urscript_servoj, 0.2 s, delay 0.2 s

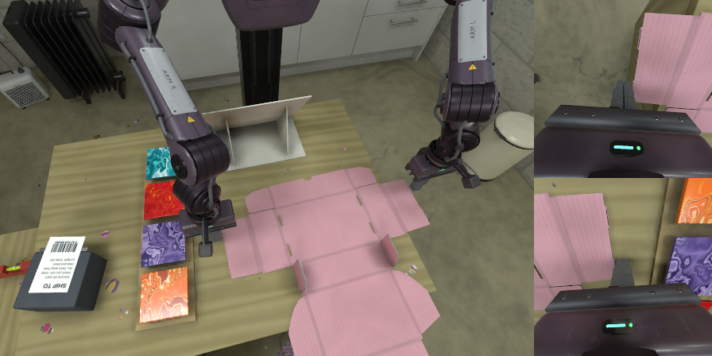R joints 95 23 -123 51 -64 20 -60, 651 -270 15, 7 0 -100, 3 -100 0, 0. L joints 97 28 -124 59 -63 18 -53, 629 279 11, 6 1 -100, 4 -100 0, 0. Torso joints 689. Base. Camera 889 -203 668, -49 12 -86, 22 97 1
servoj([1.6616, 0.4099, -2.1419, 0.8821, -1.1229, 0.3574, -1.0489]) # right
rq_move(255) # right
servoj([1.6951, 0.4942, -2.1575, 1.0341, -1.1021, 0.3116, -0.9301]) # left
rq_move(255) # left
set_torso([0.689])
set_base([0.000, 0.000, 0.0000])

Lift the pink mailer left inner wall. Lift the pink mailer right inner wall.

servoj([1.6545, 0.3986, -2.1375, 0.8813, -1.1204, 0.3507, -1.0373]) # right
rq_move(254) # right
servoj([1.6858, 0.4850, -2.1522, 1.0340, -1.0978, 0.3054, -0.9201]) # left
rq_move(243) # left
